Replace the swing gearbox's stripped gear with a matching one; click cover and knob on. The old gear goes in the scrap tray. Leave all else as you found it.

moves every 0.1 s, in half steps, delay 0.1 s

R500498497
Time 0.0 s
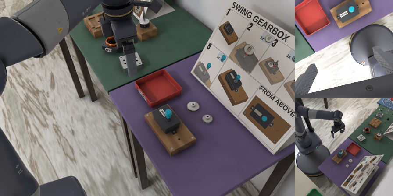C548 R479614388500600500532500405110e436555315

R503502497
R507506496500498500492
R514516492
R522524491500496500491
R529534490500494500500
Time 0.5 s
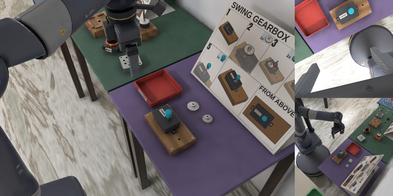C548 R482617387500600500533500406095e437555316

R531540490500494500490
R537544490500494500500
R541546489501492499489
R544550486501492499500
R546552484500492500490
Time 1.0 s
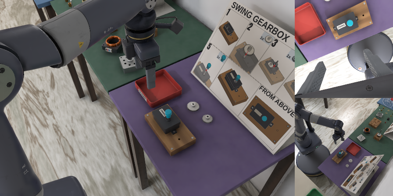C548 R493630384500600500540500408075e441557318

R544556486500492500500
R539556488500492500491
R531556490500492500500
R526558492501492499495
R520552495501494499500
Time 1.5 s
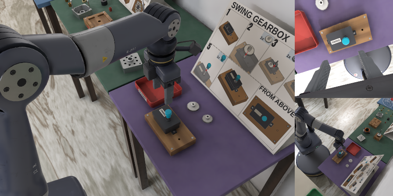C548 R503646382500600500547500412052e449560323

R513542496500494500500
R510532499
R507520499
R504510496
R502502496500498500503
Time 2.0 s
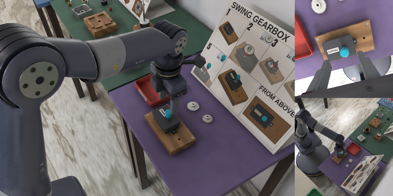C548 R505654382499600500549500413052e452561325

hold
R499498499501500499496
hold
R499498499500500500500
hold
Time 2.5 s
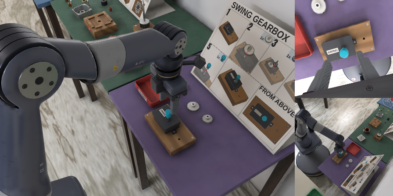C548 R505654381500600500550500413050e452561325

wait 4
R499498496
hold
hold
R500500497500500500497
R500506497
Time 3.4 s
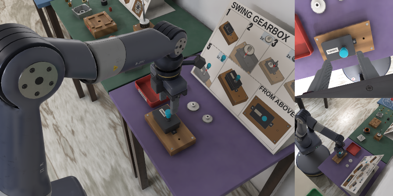C548 R505654381500600500550500413050e452561325

R500512497500500500494
R501524499
R503532497500500500494
R502536496
R499534496501500499497
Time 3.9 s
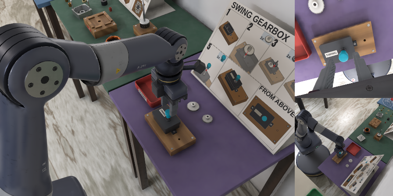C548 R506660381499600500550500413035e454563327

R497528497
R497516497
R499506499
hold
R499500499
